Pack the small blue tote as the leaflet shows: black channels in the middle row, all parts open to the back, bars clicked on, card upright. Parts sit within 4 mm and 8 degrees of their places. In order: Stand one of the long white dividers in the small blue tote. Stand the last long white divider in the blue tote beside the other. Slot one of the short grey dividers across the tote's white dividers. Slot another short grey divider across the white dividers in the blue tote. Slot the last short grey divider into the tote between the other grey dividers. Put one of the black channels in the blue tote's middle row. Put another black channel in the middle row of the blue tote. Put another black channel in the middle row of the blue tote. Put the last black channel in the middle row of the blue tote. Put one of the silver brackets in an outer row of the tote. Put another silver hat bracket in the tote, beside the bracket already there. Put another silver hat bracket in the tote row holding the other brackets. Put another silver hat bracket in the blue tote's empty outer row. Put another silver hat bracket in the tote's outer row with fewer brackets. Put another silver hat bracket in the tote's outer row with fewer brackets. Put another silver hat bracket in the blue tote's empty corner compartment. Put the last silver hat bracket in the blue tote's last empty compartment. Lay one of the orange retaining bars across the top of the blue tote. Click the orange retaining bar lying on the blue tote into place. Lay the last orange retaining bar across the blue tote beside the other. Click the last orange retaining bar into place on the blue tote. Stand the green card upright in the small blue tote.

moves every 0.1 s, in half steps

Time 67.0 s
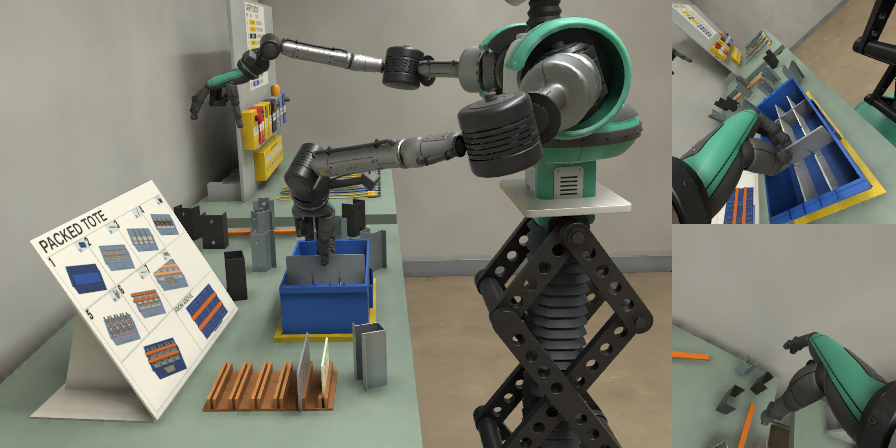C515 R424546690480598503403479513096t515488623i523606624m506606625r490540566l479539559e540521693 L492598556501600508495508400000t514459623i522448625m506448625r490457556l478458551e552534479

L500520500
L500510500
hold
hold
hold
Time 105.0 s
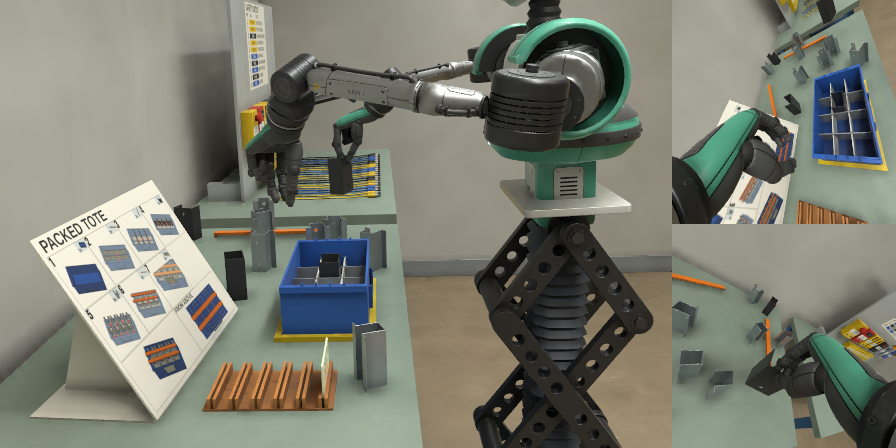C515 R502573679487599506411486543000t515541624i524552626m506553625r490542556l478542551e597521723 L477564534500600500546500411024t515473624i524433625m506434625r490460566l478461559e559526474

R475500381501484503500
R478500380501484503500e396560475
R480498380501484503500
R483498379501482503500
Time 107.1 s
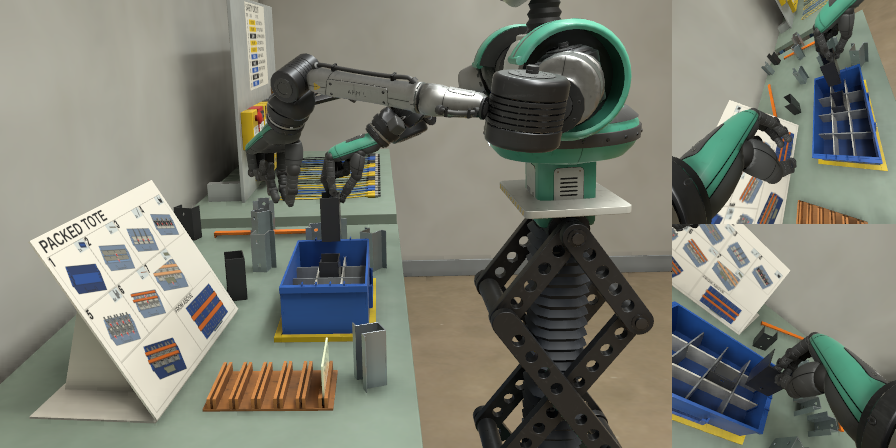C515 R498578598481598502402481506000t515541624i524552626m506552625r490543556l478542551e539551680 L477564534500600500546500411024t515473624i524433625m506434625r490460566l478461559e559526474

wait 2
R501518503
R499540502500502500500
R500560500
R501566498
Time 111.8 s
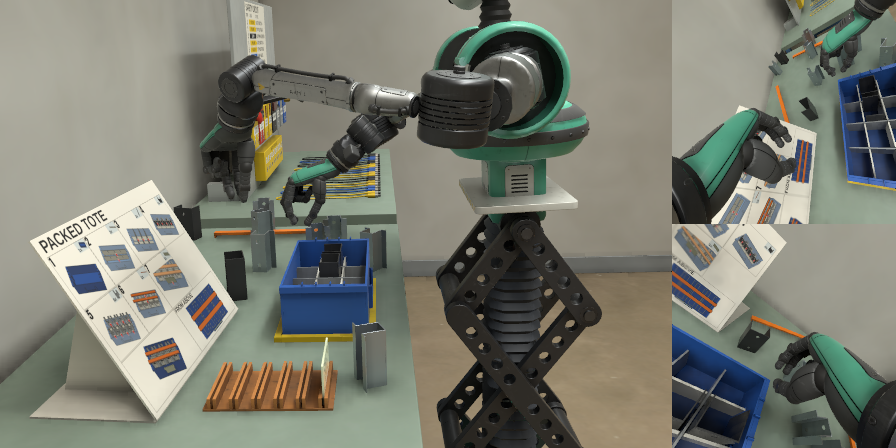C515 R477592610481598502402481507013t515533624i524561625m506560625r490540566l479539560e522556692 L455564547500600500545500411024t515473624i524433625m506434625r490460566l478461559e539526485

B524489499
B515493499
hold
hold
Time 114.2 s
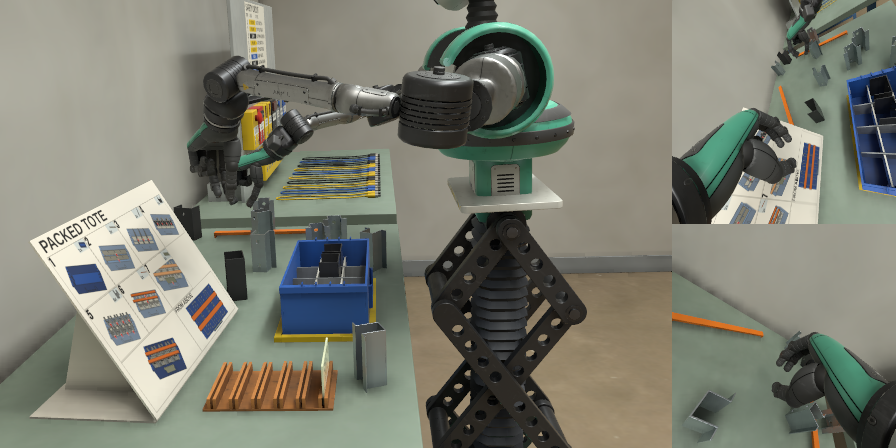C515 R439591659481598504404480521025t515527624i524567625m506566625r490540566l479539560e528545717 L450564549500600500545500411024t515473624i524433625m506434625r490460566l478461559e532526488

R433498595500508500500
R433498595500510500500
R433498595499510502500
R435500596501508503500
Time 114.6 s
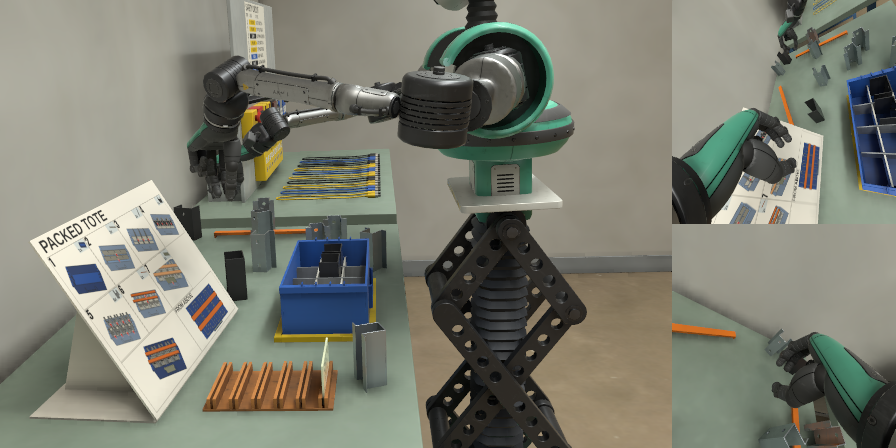C515 R425591678481598505406480527025t515527624i524567625m506566625r490540566l479539560e528543718 L450564549500600500545500411024t515473624i524433625m506434625r490460566l478461559e532526488

R435500596502508501500e487488494
R434500593502508501500e480488486
R432498592501508503500e475492480
R434500593501510503500e469496474
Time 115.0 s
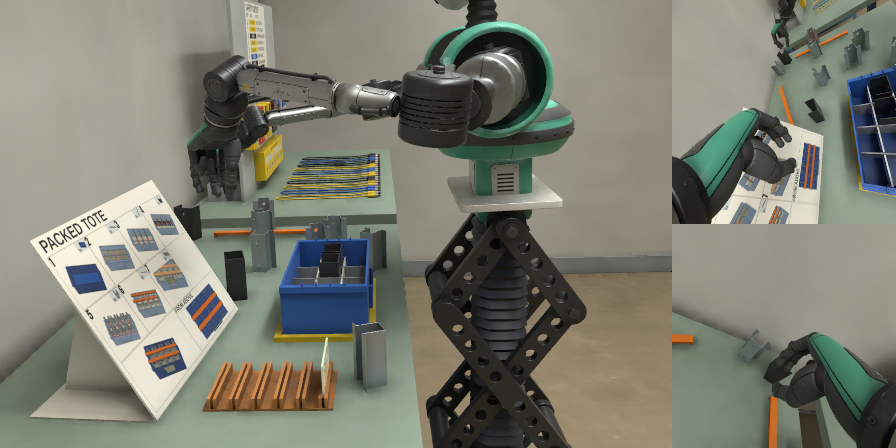C515 R411591697481598507407480532025t515527624i524567625m506566625r490540566l479539560e525541716 L450564549500600500545500411024t515473624i524433625m506434625r490460566l478461559e532526488

R436510590499510502500
R443524580500508500500
R460536555
R478542529502502501500
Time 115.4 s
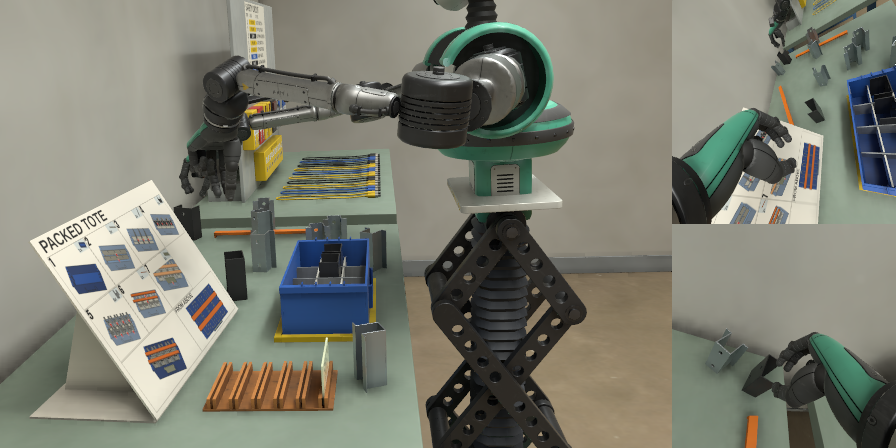C515 R401596711482598507409480536025t515527624i524567625m506566625r490540566l479539560e517542708 L450564549500600500545500411024t515473624i524433625m506434625r490460566l478461559e532526488

R493532510
hold
hold
hold
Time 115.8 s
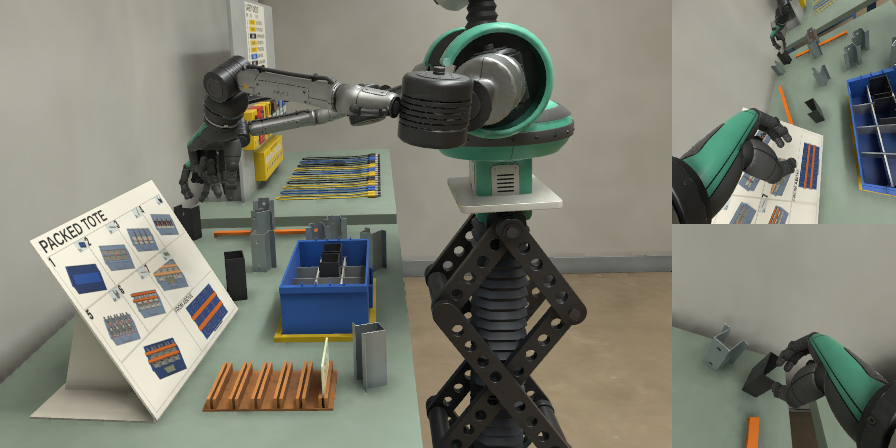C515 R401599712481598507409480537025t515527624i524567625m506566625r490540566l479539560e516543706 L450564549500600500545500411024t515473624i524433625m506434625r490460566l478461559e532526488

hold
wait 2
R498514499t500505500i500495500m500495500
R498528499
R498540499500502500500i500495500m500495500
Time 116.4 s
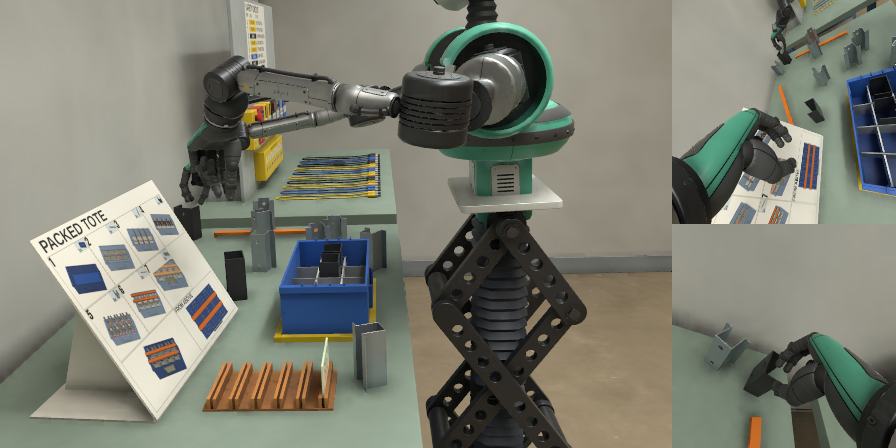C515 R400602712481598507409480536018t515530624i524563625m506563626r490540566l479539560e516544704 L450564549500600500545500411024t515473624i524433625m506434625r490460566l478461559e532526488

R499538502t500504500i500495500m500495500
R500526500i500495500m500495500
Rt500503500i500495500m500495500
Rt500504500i500494500m500495500
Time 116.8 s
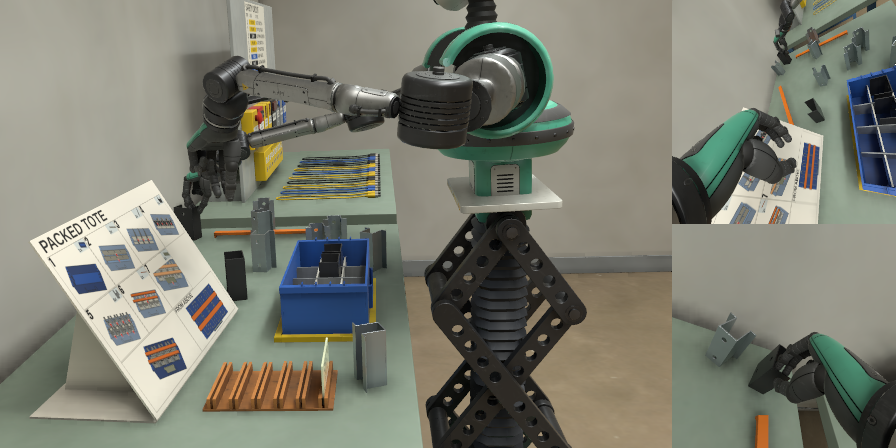C515 R400607712481598508410480537008t515534624i524557626m506557626r490540566l479539560e515546702 L450564549500600500545500411024t515473624i524433625m506434625r490460566l478461559e532526488

Rt500504500i500495500m500495500
Rt500504501i499494500m500495500
Rt500504500
Rt501506498i499495498m500496498
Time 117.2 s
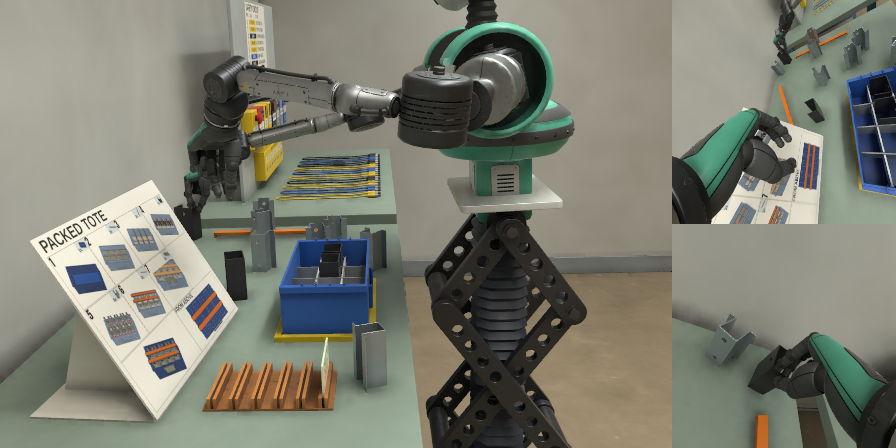C515 R400607712481598508410479537001t515537625i524553626m506553626r490540566l479539560e515546702 L450564549500600500545500411024t515473624i524433625m506434625r490460566l478461559e532526488

Rt503522490i497489494m499489493r500500498l500501498
Rt505535481i495483491m499483489r500500497l501500497
Rt506538477i495481490m498482488l501500497
R501484498t505537478m499481488r500500497l501500497
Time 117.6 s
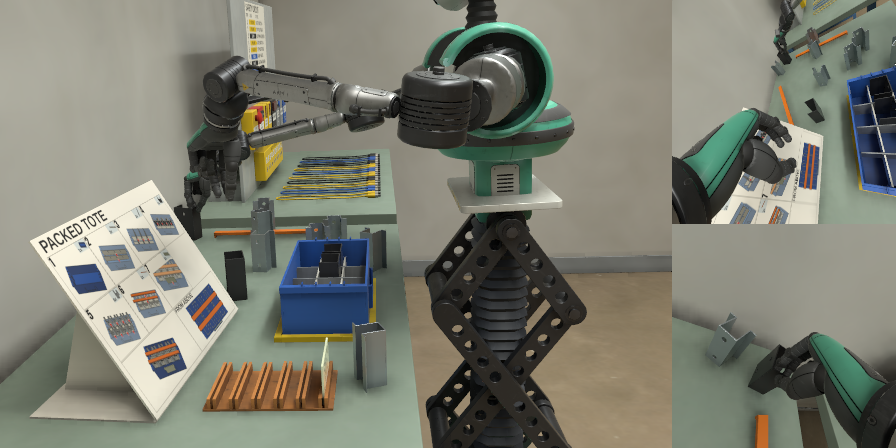C515 R400607712481598508410480537000t515540624i525551625m505552625r490540563l479539557e515546702 L450564549500600500545500411024t515473624i524433625m506434625r490460566l478461559e532526488

R501468498r500500497
R500454500t505536479i495479489l500500498
R499452502r500500497l500500498
R500456500
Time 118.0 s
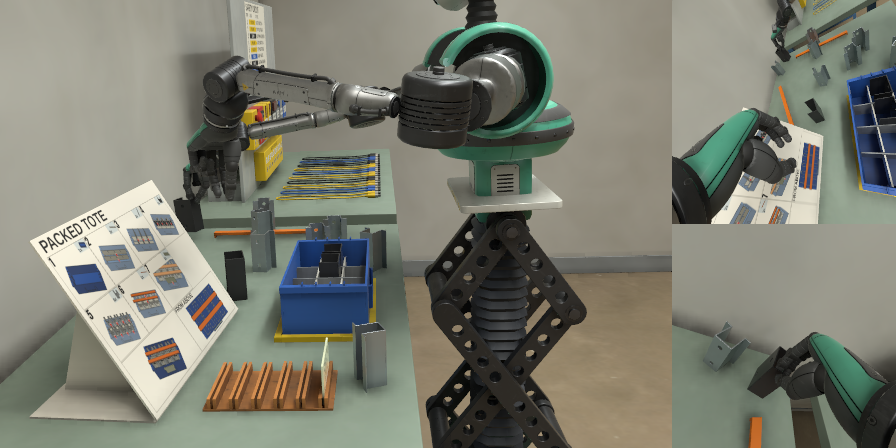C515 R400600712481598508410479537000t515541623i523552625m506552625r490540560l479539554e516544705 L450564549500600500545500411024t515473624i524433625m506434625r490460566l478461559e532526488

R502466501r500501497l500501498
R500480500
R500492500
R501498498r499501499l500501499
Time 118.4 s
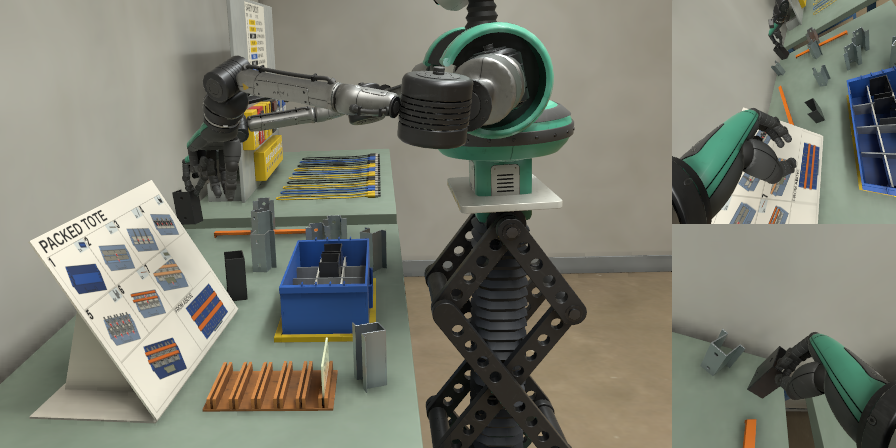C515 R400596712481598508410480537000t515541623i523552625m506552625r491541558l479540552e516542706 L450564549500600500545500411024t515473624i524433625m506434625r490460566l478461559e532526488

hold
hold
Rt505535480r500501499l500501499
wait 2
R500474500e502484508
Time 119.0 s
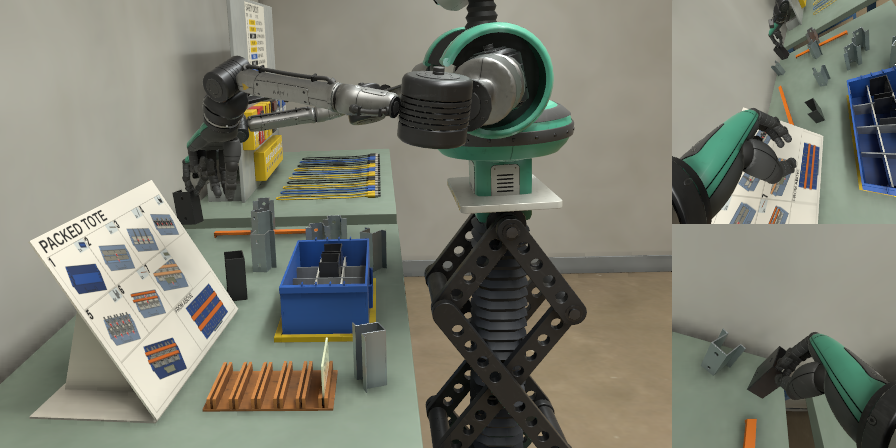C515 R400596712481598508410480537000t515541623i523552625m506552625r490542556l478542551e516543706 L450564549500600500545500411024t515473624i524433625m506434625r490460566l478461559e532526488

R500446500
R502412497501498503500
R508400488499496502500
R522404461499486502500
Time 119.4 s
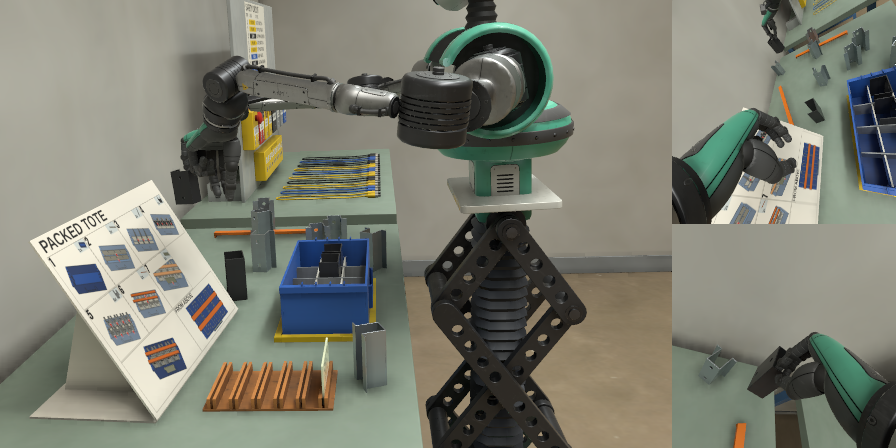C515 R401579711480598507409479536000t515541623i523552625m506552625r490542556l478542551e518537710 L450564549500600500545500411024t515473624i524433625m506434625r490460566l478461559e532526488

R539428432500476500500
R554462411502468501500e541492543
R558486401500464500500e540496537
R561500396499462502500e535500531
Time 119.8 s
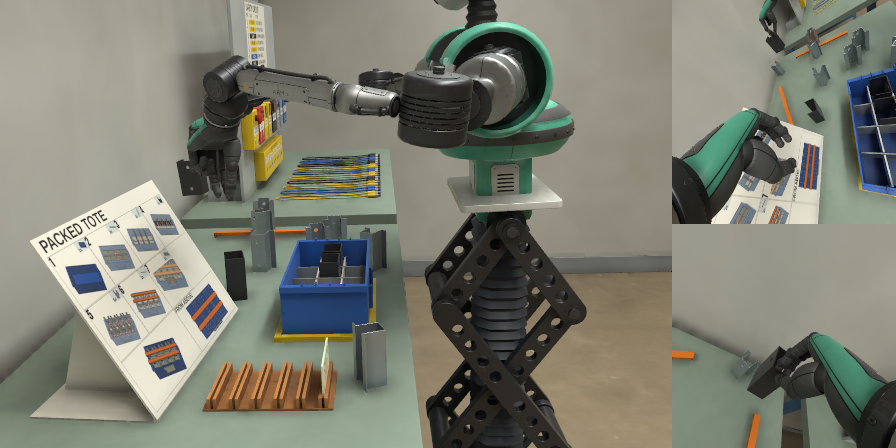C515 R411572693478597503404478515000t515541623i523552625m506552625r490542556l478542551e525535718 L450564549500600500545500411024t515473624i524433625m506434625r490460566l478461559e532526488

R561502394499460502500e529502525
R561502394500460500500
R561502394498462499500
R561500394497462501500
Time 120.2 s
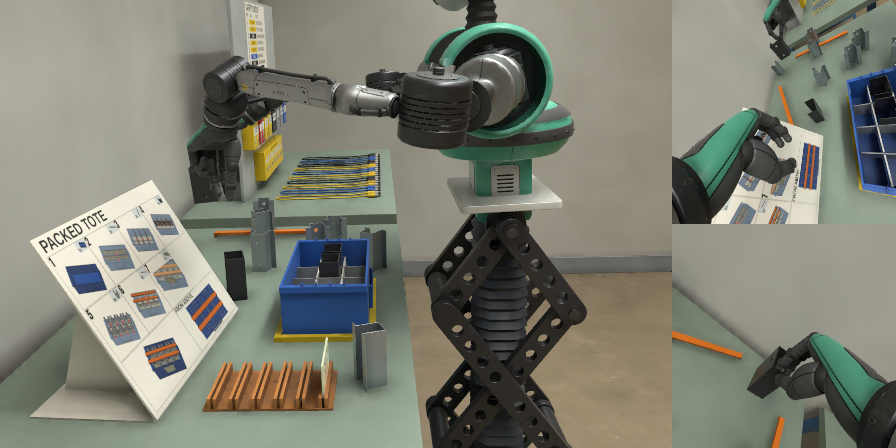C515 R423573672477597498403477490000t515541623i523552625m506552625r490542556l478542551e530535722 L450564549500600500545500411024t515473624i524433625m506434625r490460566l478461559e532526488

R562500395499462502500
R562500395499462502500t504535480i495479490r500501499
R561500394497460501500
R558500394497460501500e493498495
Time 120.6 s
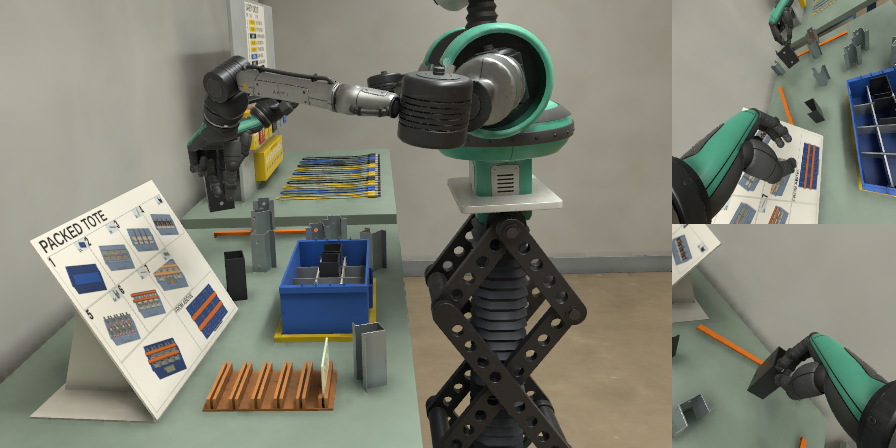C515 R436573651477597491410475465000t515541623i524552626m506552625r490543556l478542551e531537722 L450564549500600500545500411024t515473624i524433625m506434625r490460566l478461559e532526488

R559502395497462501500
R559500395499462502500
R559500395497462501500
R559498395497462501500
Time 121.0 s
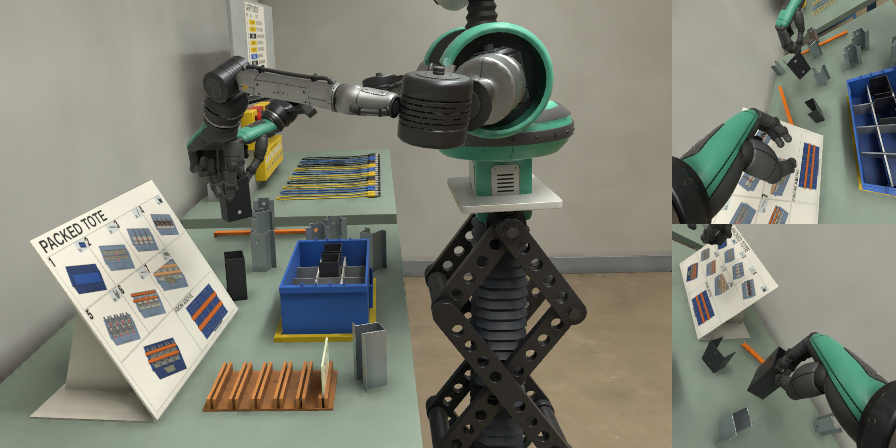C515 R448573630480597484422474443000t515541623i524552626m506552625r490543556l478542551e528538720 L450564549500600500545500411024t515473624i524433625m506434625r490460566l478461559e532526488

R559500395497462501500
R559500395499462502500
R559500395499462502500e464506464
R559500395497464501500e462504460
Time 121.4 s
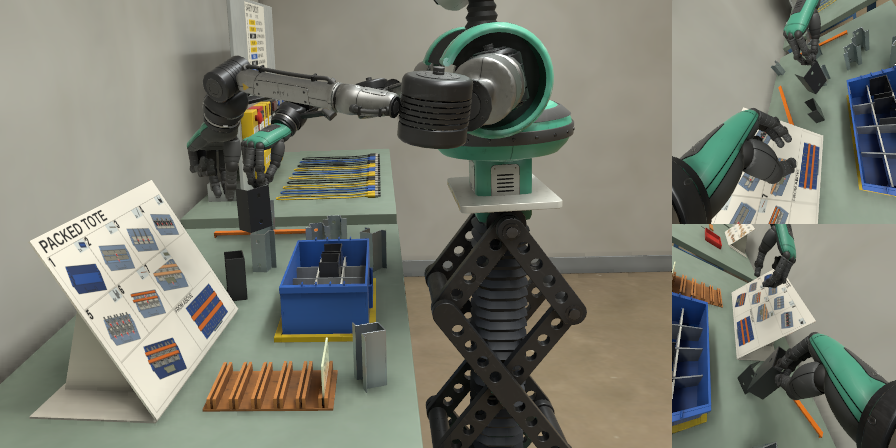C515 R460573609484596479440474424000t515541623i524552626m506552625r490543555l478542551e522540713 L450564549500600500545500411024t515473624i524433625m506434625r490460566l478461559e532526488

R558498397497464501500
R558498397497462501500
R558498397497462501500
R559500395497462501500
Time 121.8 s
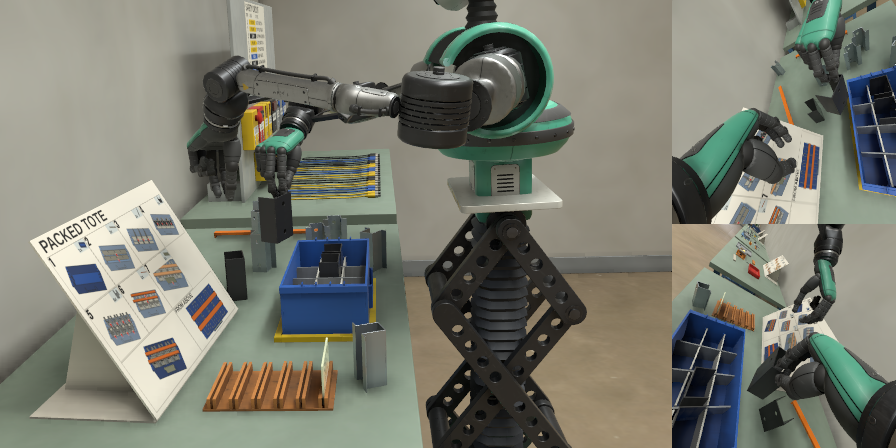C515 R472574588489596475461473412000t515541623i524552626m506552625r490543555l478542551e514541703 L450564549500600500545500411024t515473624i524433625m506434625r490460566l478461559e532526488

R559500395497462501500
R559498395497462501500
R558500397497464501500
R557502399497464501500e471502415
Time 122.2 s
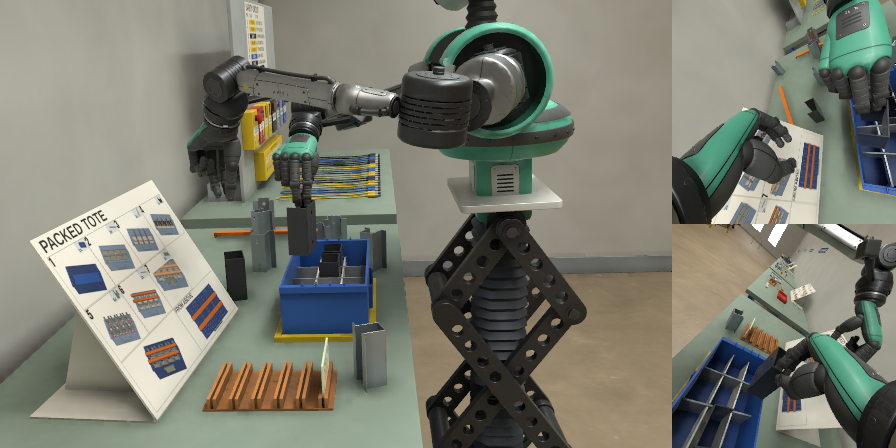C515 R484574567496596472485472405000t515541623i524552626m506552625r490543555l478542551e506543687 L450564549500600500545500411024t515473624i524433625m506434625r490460566l478461559e532526488

R552508407497466501500
R539520432497476501500
R525530459498486499500t503534481i494479489
R511522483
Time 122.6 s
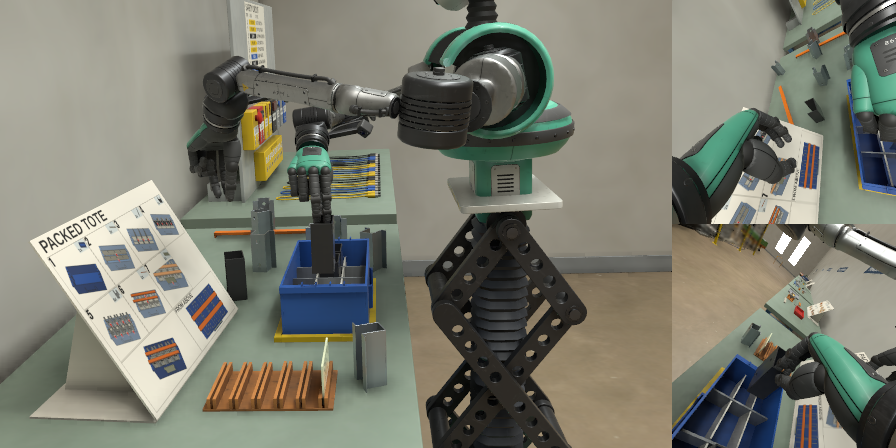C515 R491578554501596471500471404000t515540623i524552626m506552625r490543555l478542551e504545674 L450564549500600500545500411024t515473624i524433625m506434625r490460566l478461559e532526488

hold
R499500502499500502500
Ri494481490
hold
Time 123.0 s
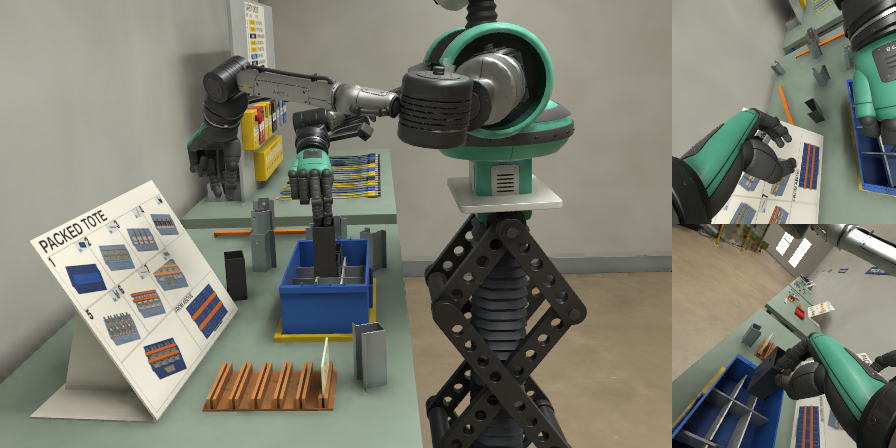C515 R491579554500596471501471404000t515540623i524552626m506552625r490543555l478542551e504546674 L450564549500600500545500411024t515473624i524433625m506434625r490460566l478461559e532526488

hold
R502498501498500499500
hold
hold
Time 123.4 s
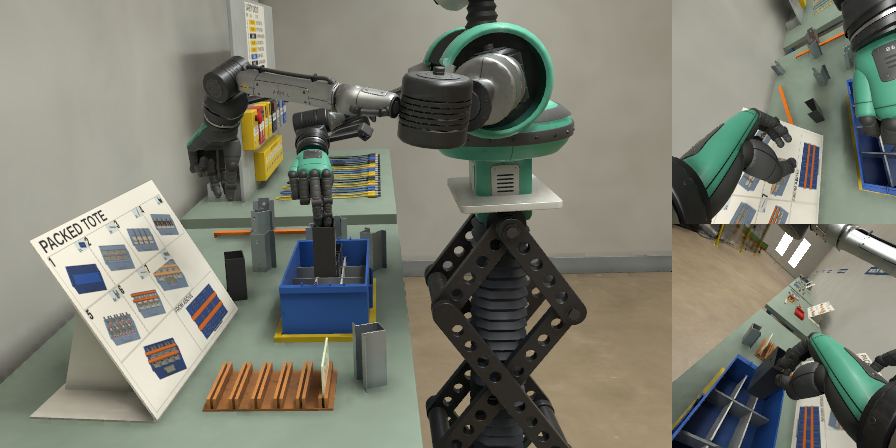C515 R491579554501595470500470405000t515540623i524552626m506552625r490543555l478542551e504546674 L450564549500600500545500411024t515473624i524433625m506434625r490460566l478461559e532526488

hold
R499504502496504499500
R501512503492508497500
R501532503492508497500
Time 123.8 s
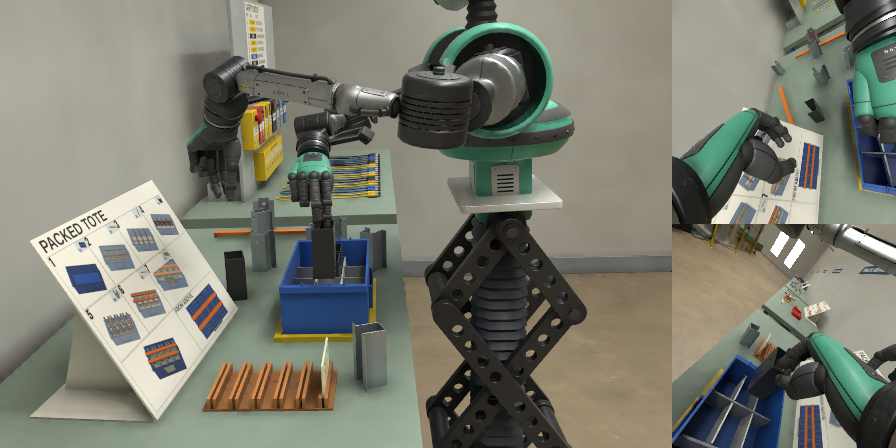C515 R491581554501595467497467406000t515540623i524552626m506552625r490543555l478542551e505548675 L450564549500600500545500411024t515473624i524433625m506434625r490460566l478461559e532526488

R501550503
R501562503
R502564501
R502564501e511524498
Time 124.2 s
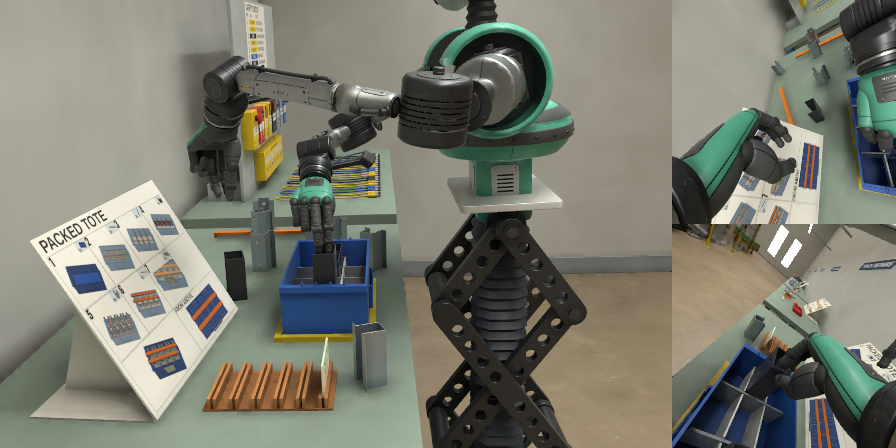C515 R491593554501594466496467406000t515540623i524552626m506552625r490543555l478542551e507554676 L450564549500600500545500411024t515473624i524433625m506434625r490460566l478461559e532526488

R500562500e511520495
R502554501
R502544501
R502534501
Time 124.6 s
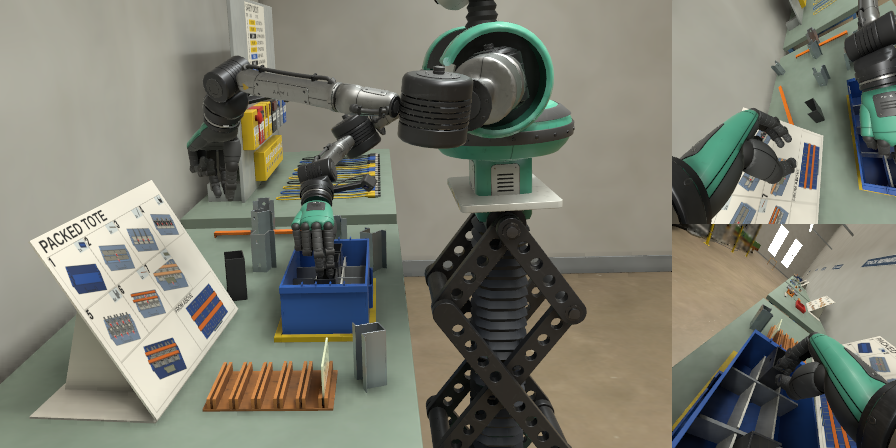C515 R491604554501594466496467406000t515540623i524552626m506552625r490543555l478542551e510558675 L450564549500600500545500411024t515473624i524433625m506434625r490460566l478461559e532526488

R500524500
hold
hold
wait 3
R499500502
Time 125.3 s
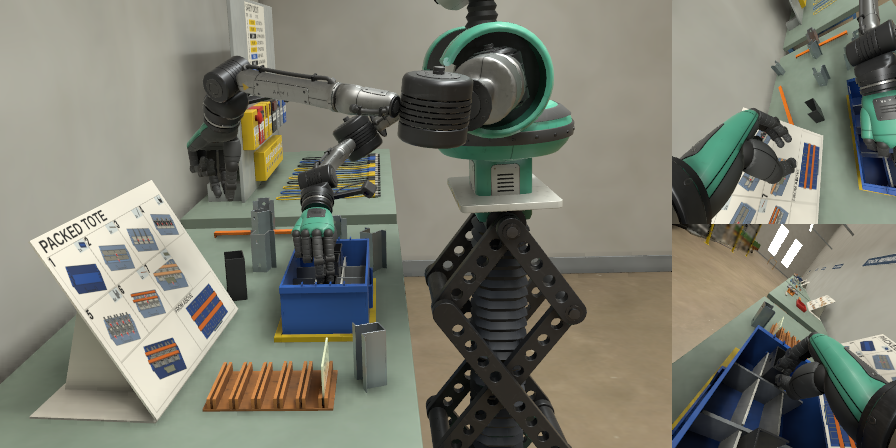C515 R491606554501594466496466406000t515540623i524552626m506552625r490543555l478542551e510559674 L450564549500600500545500411024t515473624i524433625m506434625r490460566l478461559e532526488

R497500501
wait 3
Rt501518492i497489495m499489494
R499502502t500499500i500499500m500499500
Ri500501500m500501500
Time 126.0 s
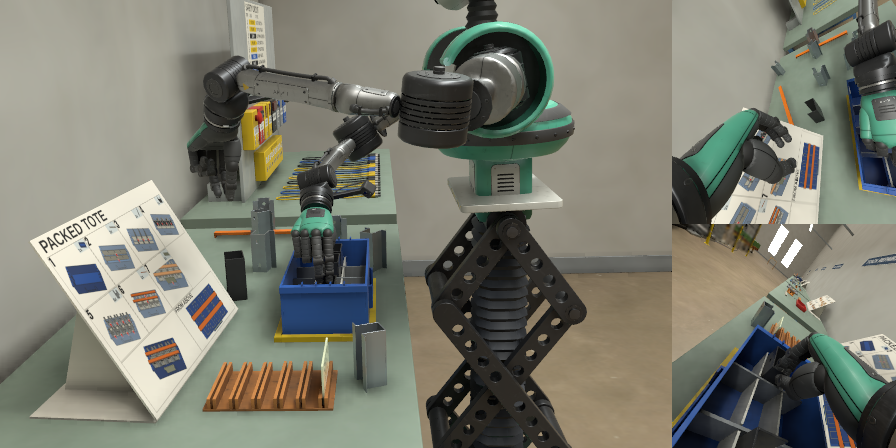C515 R491606554501594466496466406000t515539623i524552626m506552626r490543555l478542551e510559674 L450564549500600500545500411024t515473624i524433625m506434625r490460566l478461559e532526488

Rt500499500i500502500m500502500
Rt500499499i500502499m500502499
Rt500498500i500502500m500502500
Rt500494500i500507499m500507499r500498504l500498503
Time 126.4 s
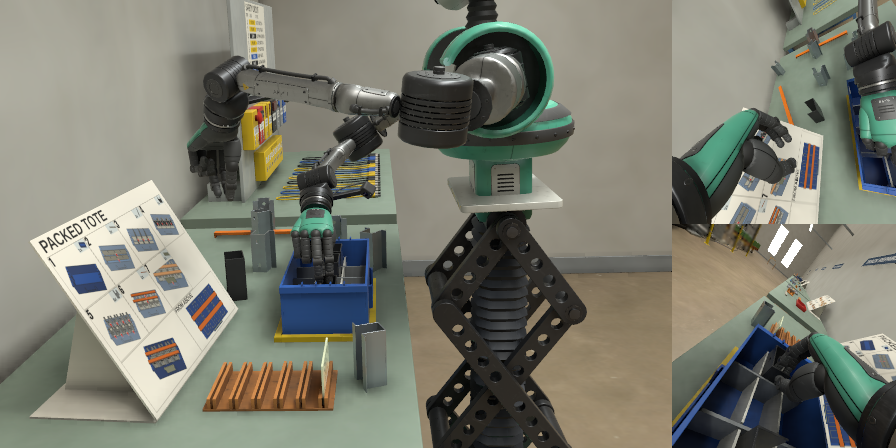C515 R491606554501594466496466406003t515537623i524555625m506556626r490543555l478542551e510559674 L450564549500600500545500411024t515473624i524433625m506434625r490460566l478461559e532526488

R500496500t500494501i500506500m500506500r500499503l500499503
R501482498t500497501i500504500m500504500r500498507l501498506
R501464498r500499504l500500504
R500458500m500499500l500500503
